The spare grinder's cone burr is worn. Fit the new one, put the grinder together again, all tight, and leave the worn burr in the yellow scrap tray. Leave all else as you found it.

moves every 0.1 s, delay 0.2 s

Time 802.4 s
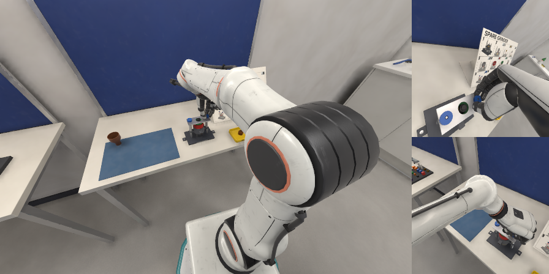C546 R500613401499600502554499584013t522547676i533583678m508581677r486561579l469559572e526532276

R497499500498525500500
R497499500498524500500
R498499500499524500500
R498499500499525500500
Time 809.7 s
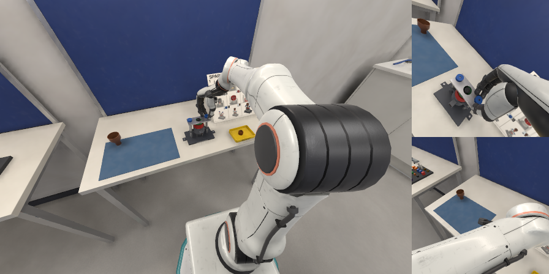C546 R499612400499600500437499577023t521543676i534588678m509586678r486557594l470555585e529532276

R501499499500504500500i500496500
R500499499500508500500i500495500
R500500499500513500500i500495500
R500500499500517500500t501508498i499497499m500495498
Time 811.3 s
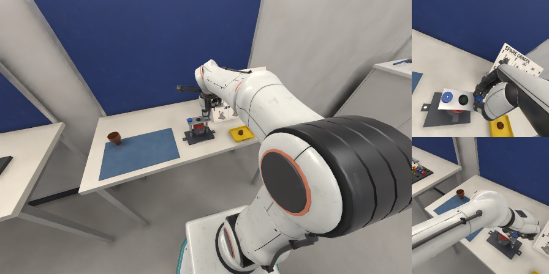C546 R499613400499600501508499600012t521548675i535578677m510586678r486559583l470558575e529532268

R501499499499522499500t506542481r500502498
R502499499499522499500
R502499499499522499500
R502499498499522500500
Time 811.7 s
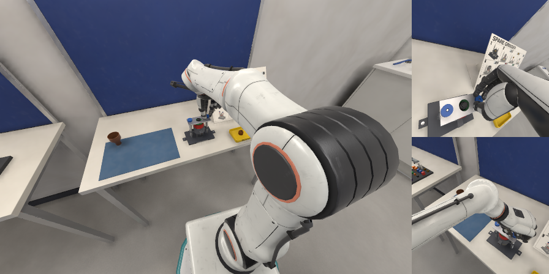C546 R499613401500600501543499590011t521549675i535579677m505584677r486560580l469559572e528532272

R501499498499522500500t505541481i494479490
R501499498499522500500
R502499498499522500500
R502499498499521500500
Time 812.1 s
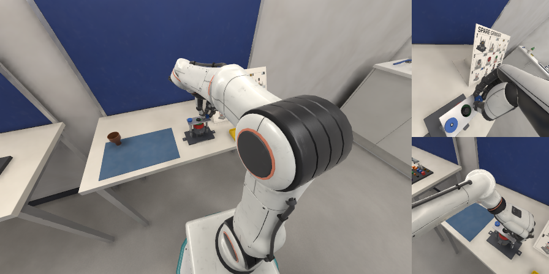C546 R498616402500600502570499571011t522549675i535579677m505584677r486561579l469559572e524536280

R502500498498522500500
R502500497498523500500
R501499497499523500500
R501499497499522500500
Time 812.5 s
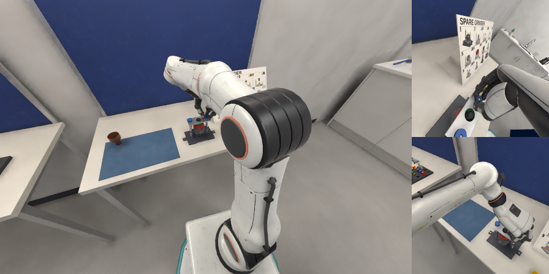C546 R498616403500600502589499545011t521549675i535578677m505584678r486561579l469559572e519538289

R502499497498522501500
R502499497498523501500i493479490m502475487
R502499496499523500500
R502499496499523501500
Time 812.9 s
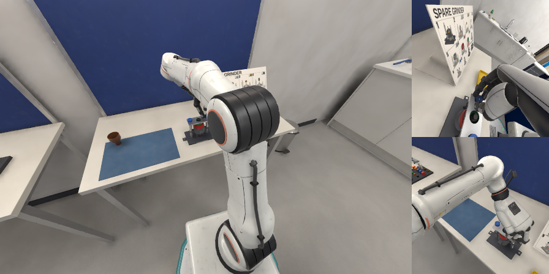C546 R498616403501600502599499514010t517550675i536577677m505584678r486561579l469559572e514541298

R501499495498523501500
R501499495498522501500t513541482i495479491
R500500495499518501500
R500499495499513502500t515542481i494478490
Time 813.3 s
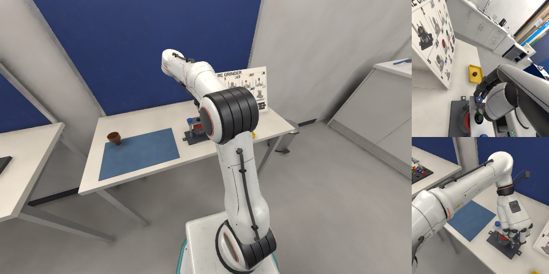C546 R499615403502600501599498484012t515549675i534579677m508585678r486561579l469559572e510547308

R500499496499507502500
hold
Rt517543480
Rt512543481i495481491m499476488
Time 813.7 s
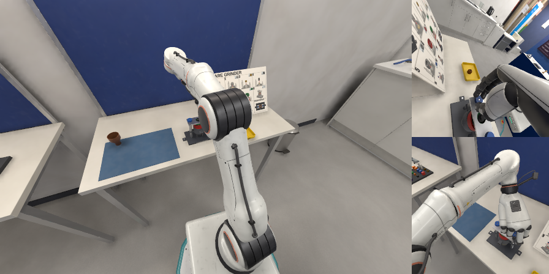C546 R499615403502600501594499466012t514548675i534578677m509586678r486561579l469559572e508550313

Rt509532488i497485494m499481492
Rt503512497i499495498m499493497
Rt500499500i500501500m499500500
R499500495t500499500m500501500
Rt500499500i499501500m500502500
Rt501499499i499501499m500502499
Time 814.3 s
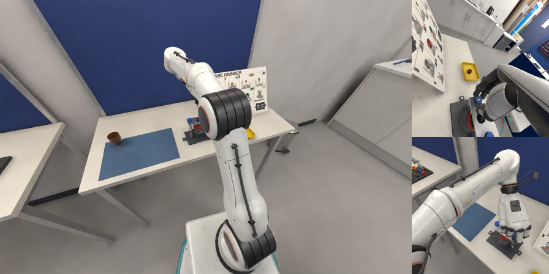C546 R499615403501600501594499465016t514546675i535580677m508587679r486561579l469559572e508550314

Rt502496499i500506499m500505499r500499502l500499502
Rt505489501i500514500m500510500r500496504
Rt505490502i500516500r500498508l501497507
Rt504495501i498512500m501504500r500499506l501498505
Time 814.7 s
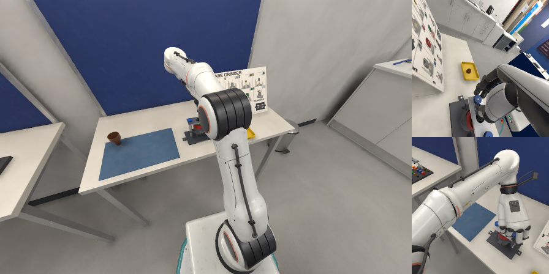C546 R500612401501600501594499465024t515543675i535586677m508591678r486560581l469559573e509547312

Ri498503500r500500504l501497505
Ri499498501r500500503l501498504
Rt501500501r500500503
Rr500500503l501500503
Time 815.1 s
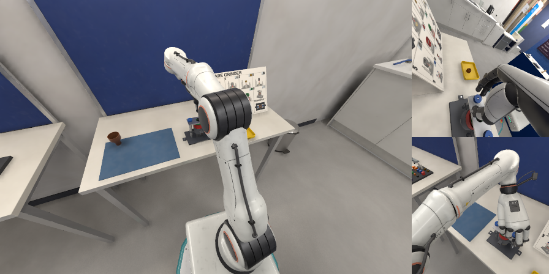C546 R500612401501600501594500465041t520536676i534600677m509597678r486558588l470556579e509547313

Rr500500503
Rt501500500r500500503l500501502
hold
hold
hold
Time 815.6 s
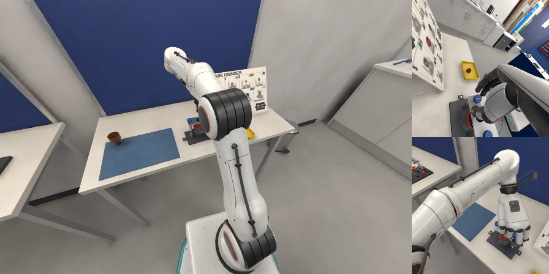C546 R500612401500600500594500465040t521536677i534597678m509597678r486557593l470555584e509547313

hold
R502499499
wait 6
R500492499
R500483499t500499500i500501500m500501500
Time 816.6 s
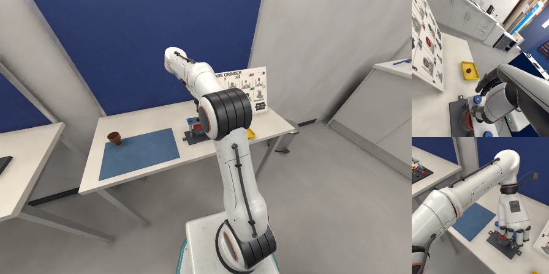C546 R500612401500600500594500465040t521536677i534597678m509597678r486557593l470555584e510547312

R498474498500499500500
R495471497500497500500t500498500i500502500m500502500
R485476495500491500500t500497500i500503500m500503500
R474483493500485500500t500498500i500502500m500502500
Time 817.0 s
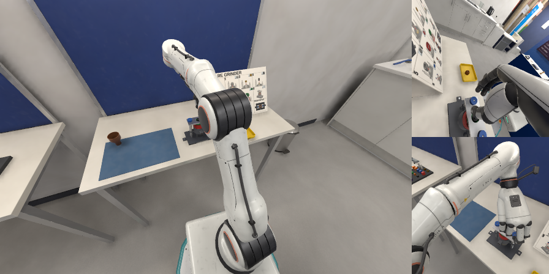C546 R499604400501600501594500466042t521535677i534598678m509598678r486557593l470555584e509547312

R468492491500482500500t500496500i500504500m500504500
R468497490500482500500t500498500i500501500m500502500
R468499491500482500500t500495500i500504500m500504500
R468498492500482500500t500498500i500501500m500501500
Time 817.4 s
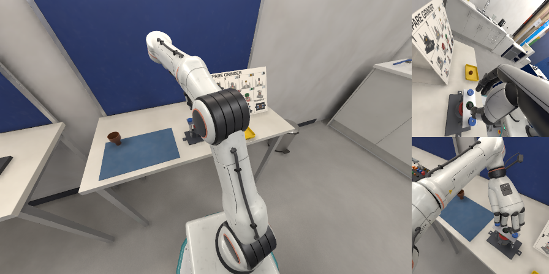C546 R488599397501600500599499488049t521531677i534602678m509602678r486557593l470555584e507545308

R469499492500482501500t500495500i500505500m499505500
R469498492501482501500t500499500i500502500m499502500
R470498493501482501500t500495500i500505500m500505500
R470498494501482501500t501498500i500501500m500501500
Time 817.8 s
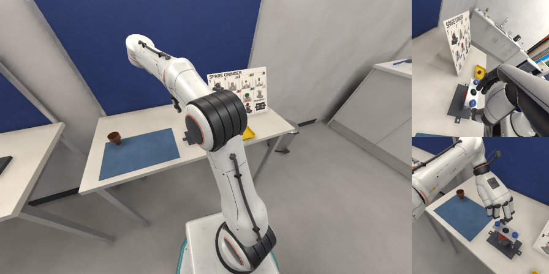C546 R474599394501600500599499515057t521527677i534606678m509606678r486557593l470555584e504543303

R470498493500482501500t501494500i500505500m500505500
R470498492500482501500t500499500i500501500m500501500
R470498492501483502500t500494500i500506500m500506500
R470497492501482502500t500499500i500502500m500501500
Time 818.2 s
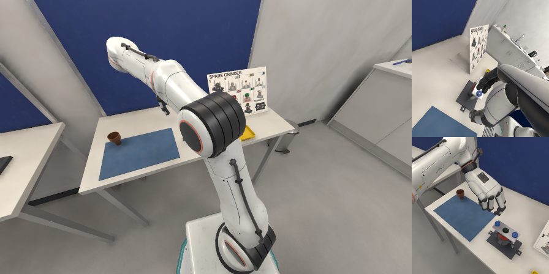C546 R462598392502600500592498538063t521524677i534609678m509609678r486557593l470555584e502542298

R470497492500482501500t500494500i500506500m500505500
R468498491500482501500t500498500i500501500m500501500
R465499492501482501500t500496500i500504500m500504500
R464501493501482501500
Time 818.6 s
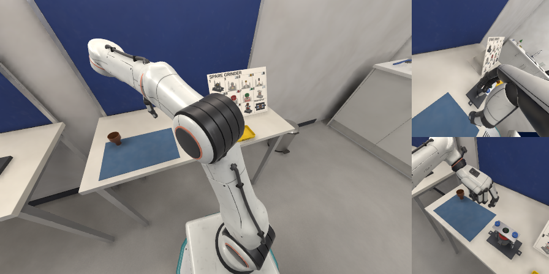C546 R446598388501600500577499564074t521519677i534615678m509614678r486557593l470555584e501541295

R463503494500482502500
R462505494500482502500
R462505494501482502500
R462505494501482502500t500499500m500501500
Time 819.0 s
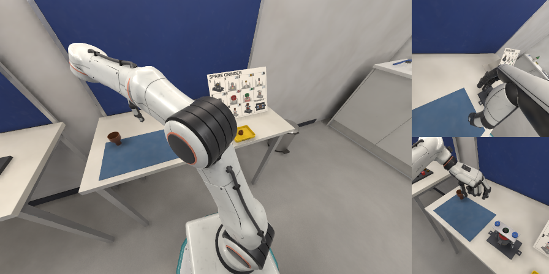C546 R432599386501600500559499580079t521516677i534617678m509617678r486557593l470555584e498542293

R461505494500482502500
R462506495500483501500
R462505496500483502500
R461505497500482502500
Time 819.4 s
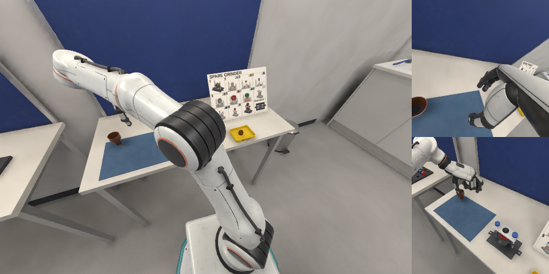C546 R413602383501600500533500595080t521516677i534617678m509617678r486557593l470555584e493544293

R461504497501482502500
R460505496501482502500i500501500
R462504496500482502500
R462506496500482502500
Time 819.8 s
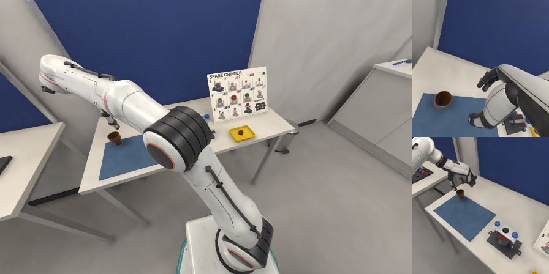C546 R397604382501600500509500600080t521516677i534617678m509618678r486557593l470555584e487548294

R463513495500483502500
R468522495500486502500
R481527497501491502500
R494527499
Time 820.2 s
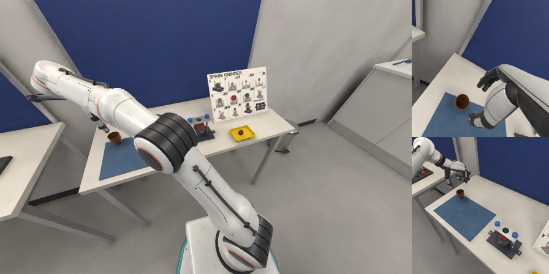C546 R381608380501600500483500599081t521516677i534618678m509618678r486557593l470555584e480553297

R500521500
R501515501
R502507501
hold
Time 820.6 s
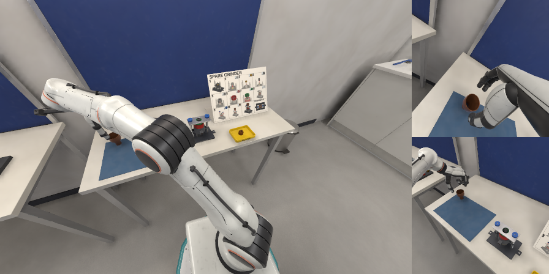C546 R375620379500600501475499597081t521515677i534618678m509618678r486557593l470555584e478555297

hold
hold
R501501500
R501503500t500501500i500499500m500499500
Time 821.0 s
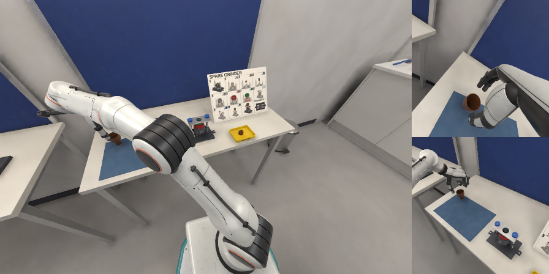C546 R375622379500600501475499597081t521515677i534618678m509618678r486557593l470555584e479554297

R501505500t500505500i500498500m500497500
R501506499t500502500m500498500
R501508499t500506499i500497499m500497499
R501509499t500499500i500498500m500499500
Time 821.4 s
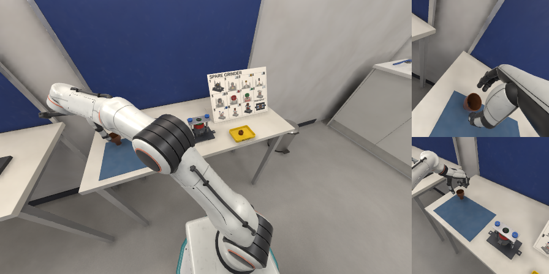C546 R375624380500600501475499597077t521518677i534617678m509616678r486557593l470555584e479555297

R501510500t500499500
R501510500
R502508500
R502506499
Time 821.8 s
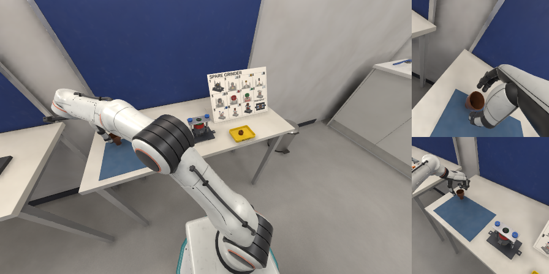C546 R375629380500600501475499597074t521519677i534615678m509615678r486557593l470555584e478555297

R502504499
R501502499
R501500500
hold
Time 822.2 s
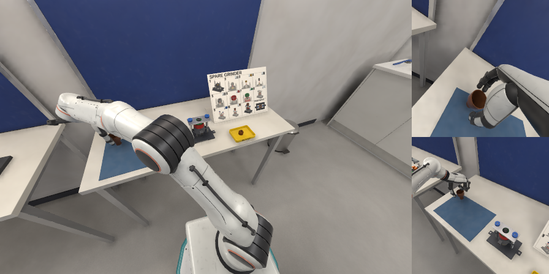C546 R375632380500600501475499597075t521519677i534615678m509615678r486557593l470555584e478555297

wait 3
Rt500503500i500497500m500497500
Rt500505500i500495500m500495500
Ri500495500m500495500
Rt500504500i500494500m500495500
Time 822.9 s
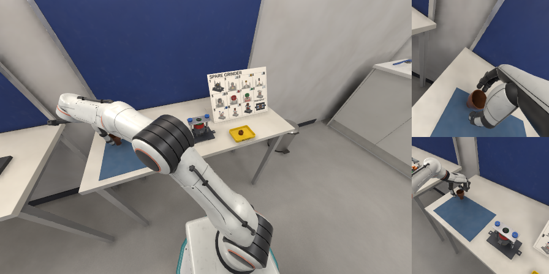C546 R375632380500600501475499597072t521520677i534613678m509613678r486557593l470555584e478555297

Rt500504500i500494500m500495500
R501499499t500504500i500494500m500495500
Rt500504500i500494500m500495500
Rt500504500i500494500m500495500
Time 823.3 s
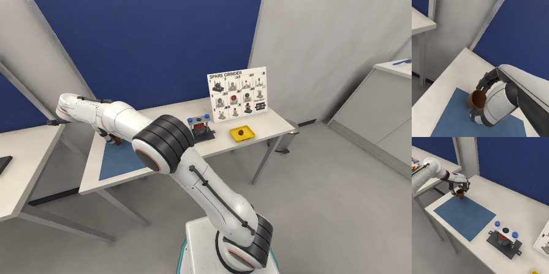C546 R375632380500600501475499597060t521525677i534606678m509607678r486557593l470555584e478555297

Rt500504500i500493500m500495500
Rt500499500i500499500m500494500
Rt500504499i500497499m500498499
Rt501511498i499495498m500497498r500500497l500501497
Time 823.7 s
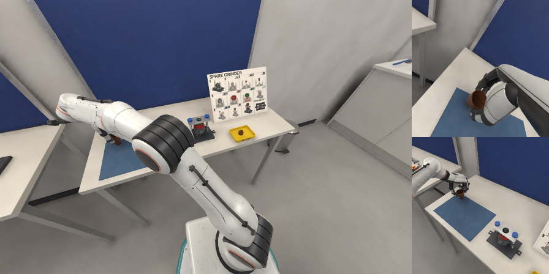C546 R375632380500600501475499597052t521527677i534600679m509601678r486557593l470555584e478555297

Rt501518497i499492498m500496498r500500496l501500496
Rm500494498r500500496l501501496
Ri499491498r500500496l501501496
Rm500493498r500500496
Rr500501496l500501497
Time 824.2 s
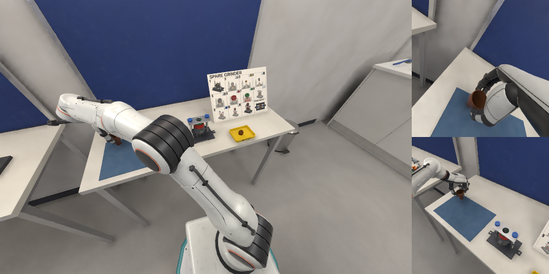C546 R375632380500600501475499597050t521529676i534599678m509600678r486557590l470556581e478555297

Rr500501496l500501497
hold
R501497499r499501496l500501497
R501492499
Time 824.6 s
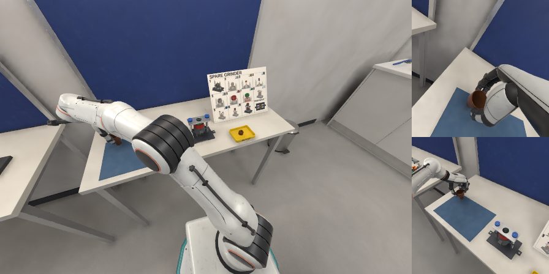C546 R375632380500600501475499597050t521528676i534599678m509600678r486558585l470557576e478555297

R501485499
R502477500r500502498l500501498
R503471500
R510468501
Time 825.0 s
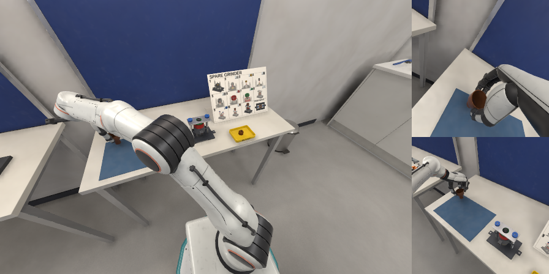C546 R375629380500600501475499597050t521528676i534599678m509600678r486559581l469558573e478555297

R518469502
R526472503
R530476502
R533479502
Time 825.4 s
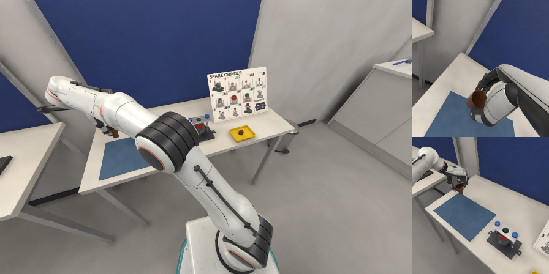C546 R379616380499600501475499597050t521528676i534599678m509600678r486560580l469559572e482552296

R534480503
R535479504
R534478504
R533478504t502516497
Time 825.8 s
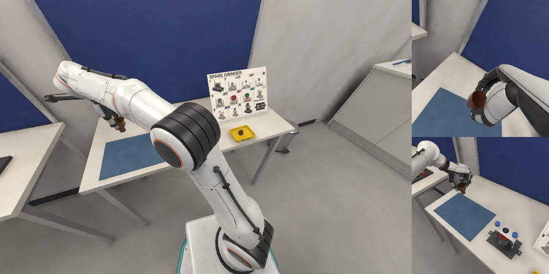C546 R390608381499600501475499597050t521528676i534599678m509600678r486560580l469559572e492544293

R534478504
R534478503
R534479503
R535481503
